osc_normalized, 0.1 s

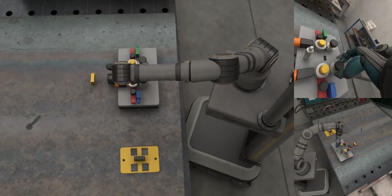R 434 203 104, 0 0 -100, -41 -91 0, 36, tips 12 15 105, 20 63 105, 5 64 105. Base. Camera 216 764 1215, 14 -40 -91, -93 -36 1

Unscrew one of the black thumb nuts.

[0.000, 0.000, 0.000, 0.000, 0.000, 0.000, 0.10, 0.000, 0.000, 0.000, 0.000, 0.000, 0.000, 0.000, 0.000, 0.000, 0.000, 0.000, 0.000]
